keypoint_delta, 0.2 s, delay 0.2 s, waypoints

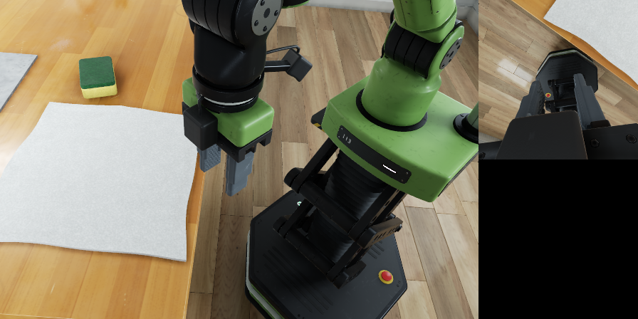R 4 368 311, 0 100 0, -67 0 74, 40. Camera 1410, 5 74 67, 100 -7 0

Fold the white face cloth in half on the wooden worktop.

R446538452503500497497500503
